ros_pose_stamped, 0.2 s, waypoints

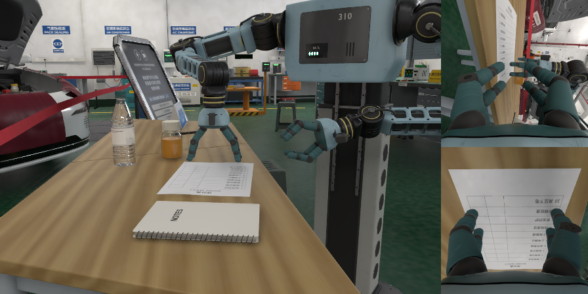R 360 -224 41, -1 -1 -100, -52 86 0, 112, tips 19 -66 131, 19 66 131, -19 66 131, -19 -66 131. L 280 -39 79, 65 -71 -26, 17 -19 97, 30, tips 19 23 131, 19 -23 131, -19 -23 131, -19 23 131. Camera 1150 407 276, -77 -60 -20, -61 79 -1
right_pose: {position: {x: 0.3602, y: -0.2244, z: 0.0415}, orientation: {x: 0.269, y: -0.963, z: 0.002, w: 0.004}}
right_gripper: {position: 0.1117}
right_thumb: {thumb_x: 0.0186, thumb_y: -0.0659, thumb_z: 0.1311}
right_index: {index_x: 0.0186, index_y: 0.0658, index_z: 0.1312}
right_middle: {middle_x: -0.0186, middle_y: 0.0658, middle_z: 0.1312}
right_ring: {ring_x: -0.0186, ring_y: -0.0658, ring_z: 0.1312}
left_pose: {position: {x: 0.2799, y: -0.0395, z: 0.0792}, orientation: {x: 0.740, y: 0.286, z: 0.220, w: 0.568}}
left_gripper: {position: 0.0304}
left_thumb: {thumb_x: 0.0186, thumb_y: 0.0233, thumb_z: 0.1310}
left_index: {index_x: 0.0186, index_y: -0.0233, index_z: 0.1309}
left_middle: {middle_x: -0.0186, middle_y: -0.0233, middle_z: 0.1309}
left_ring: {ring_x: -0.0186, ring_y: 0.0233, ring_z: 0.1309}

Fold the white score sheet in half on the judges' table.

right_pose: {position: {x: 0.3597, y: -0.2246, z: 0.0149}, orientation: {x: 0.269, y: -0.963, z: 0.002, w: 0.001}}
right_thumb: {thumb_x: 0.0186, thumb_y: -0.0658, thumb_z: 0.1312}
right_index: {index_x: 0.0186, index_y: 0.0657, index_z: 0.1312}
right_middle: {middle_x: -0.0186, middle_y: 0.0657, middle_z: 0.1312}
right_ring: {ring_x: -0.0186, ring_y: -0.0657, ring_z: 0.1312}
left_pose: {position: {x: 0.2799, y: -0.0396, z: 0.0792}, orientation: {x: 0.739, y: 0.286, z: 0.220, w: 0.569}}
left_gripper: {position: 0.0306}
left_thumb: {thumb_x: 0.0186, thumb_y: 0.0236, thumb_z: 0.1314}
left_index: {index_x: 0.0186, index_y: -0.0228, index_z: 0.1312}
left_middle: {middle_x: -0.0186, middle_y: -0.0228, middle_z: 0.1311}
left_ring: {ring_x: -0.0186, ring_y: 0.0236, ring_z: 0.1310}
